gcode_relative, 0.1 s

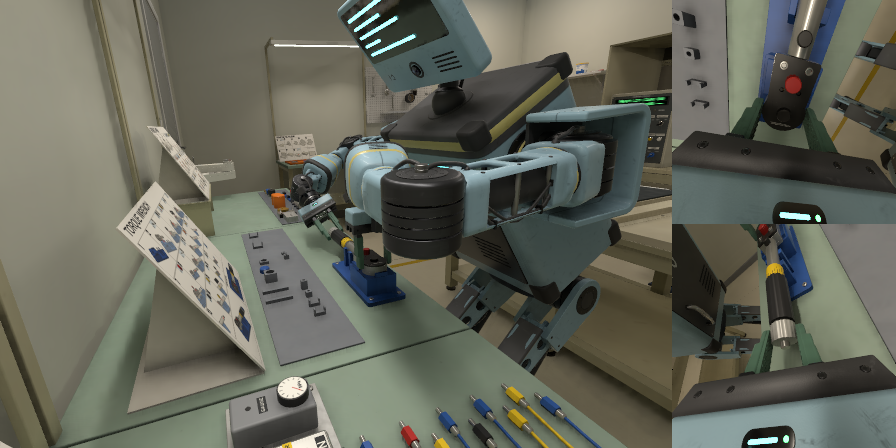R 328 -267 56, -22 82 -53, 92 0 -38, 33. L 330 11 71, 0 0 -100, -100 1 0, 56. Base. Camera 631 651 368, -31 -91 -28, -94 34 -6

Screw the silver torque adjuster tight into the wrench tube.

T1 G91 G1 X-0.1 Y0.6 Z-0.1 A0.2 B4.0 C0.1 S0.3
T2 G91 G1 X0.0 Y0.0 Z0.0 A0.0 B0.0 C0.0 S45.8
